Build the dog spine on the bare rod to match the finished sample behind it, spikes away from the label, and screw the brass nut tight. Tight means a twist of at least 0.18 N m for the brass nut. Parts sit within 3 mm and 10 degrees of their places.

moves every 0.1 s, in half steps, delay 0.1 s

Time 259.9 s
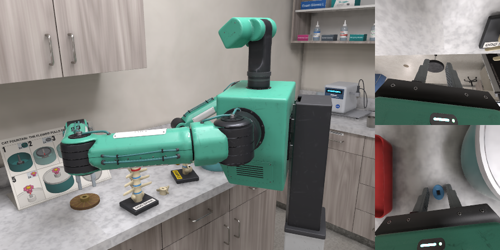C515 R503665658523594525573501432038e572574666 L409630513520589459590500543038e432572448

hold
R500500497
R502500497
R502500497
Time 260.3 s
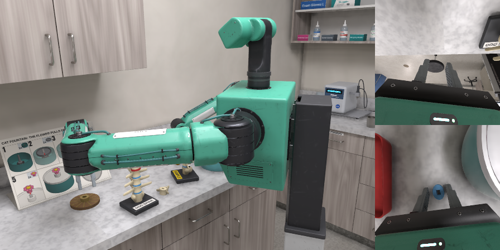C515 R502665658523594525573501432038e572574666 L409630513520589459590500543038e432572448

R502500497
hold
R501500498
R502502497
R501498498
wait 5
R502498497500500500493
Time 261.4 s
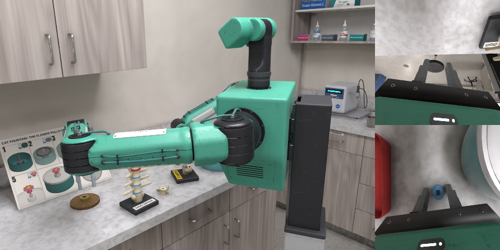C515 R503665658523594525573501432039e572574666 L409630513520589459590500543038e432572448

hold
R502498497500500500493
R500498497500500500493
R500498497500500500493
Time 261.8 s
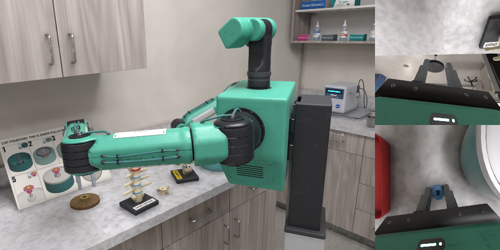C515 R503666658523594525573500432026e572574666 L409630513520589459590500543038e432572448

hold
R501498498500500500493
R501498498500500500493
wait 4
R501496496
hold
hold
hold
R498478496
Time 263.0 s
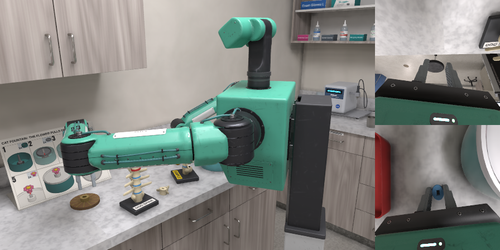C515 R502665657523594525573500432026e572574666 L409630513520589459590500543038e432572448

R494458495
R482434497
R472420494
R458418483
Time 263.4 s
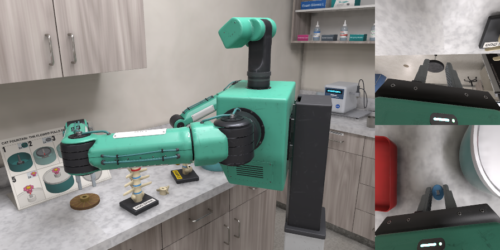C515 R500656657523594525573500432026e572571666 L409630513520589459590500543038e432572448

R448424473501502498500
R444432465e438478493
R443436457
R450436450
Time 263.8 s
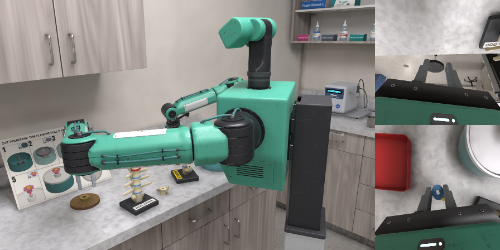C515 R489641652524594525572500431026e561567665 L409630513520589459590500543038e432572448

R458436443
R460438437
R461442433500502500500
R460442430e434476478
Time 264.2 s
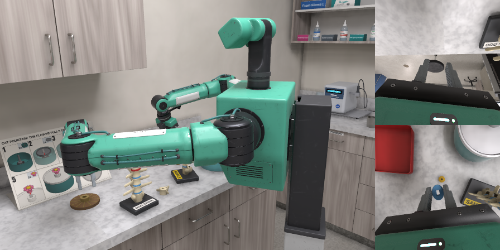C515 R479628640524594525572500431026e550563662 L409630513520589459590500543038e432572448

R460444427
R460448424e432464471
R462454421e431450465
R463458419e433438459
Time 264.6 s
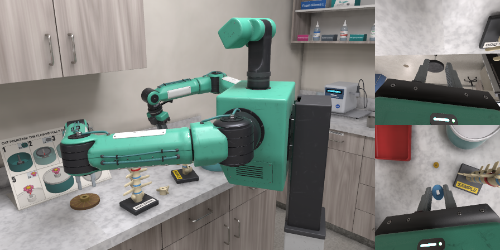C515 R470617625524594525572500430026e536555656 L409630513520589459590500543038e432571448

R469464419e435452456
R471466415500502500500
R474472412e439460451
R479476409e440456447
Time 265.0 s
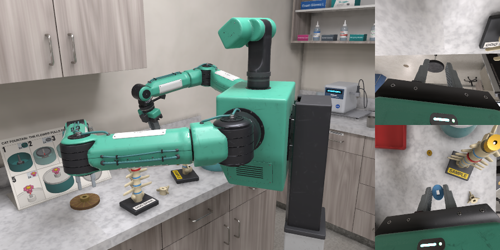C515 R463610608524594525571500430026e524546647 L409630512520589459590500543038e432572448

R481476406
R484478405
R486478406
R488482406e448488443
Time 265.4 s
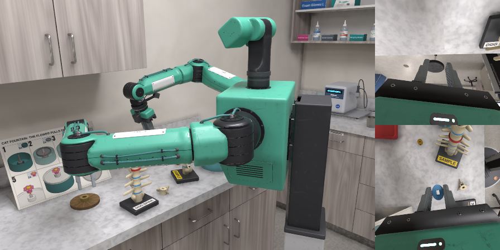C515 R459605588524594525571500430026e512541636 L409630512520589459590500543038e432572448

R491484406499502502500
R497486405
R500486404
R498490406e455494436
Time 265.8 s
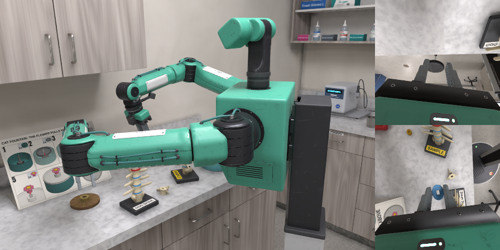C515 R457602568524594525571501429026e502539624 L409630512520589459590500543038e432572448

R495494411
R484498418
R473500429500502500500
R473504447
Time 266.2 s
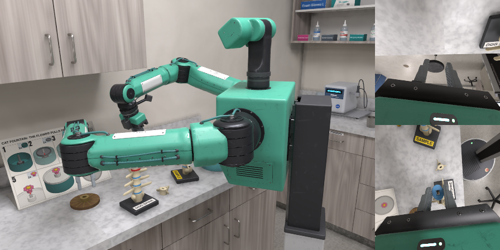C515 R454601550524594525571500429026e494539610 L409630512520589459590500543038e432572448

R478506466
R489504484e488502479
hold
hold
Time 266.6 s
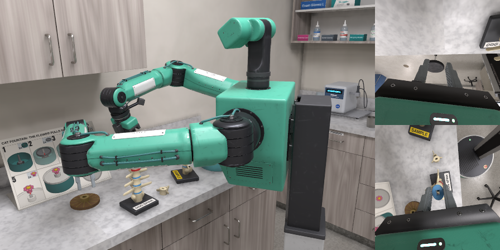C515 R450602543525594525570500428026e491539605 L409630512520589459590500543038e432571448

hold
hold
R503498500
R504498501
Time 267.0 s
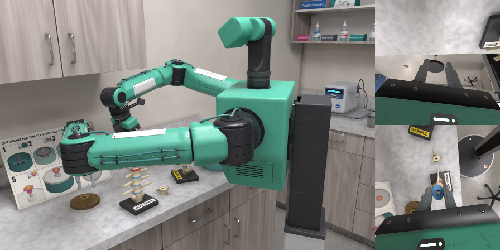C515 R450602543524594525570501429026e491539605 L409630512520589459590500543038e432572448

hold
R505498504
hold
hold
hold
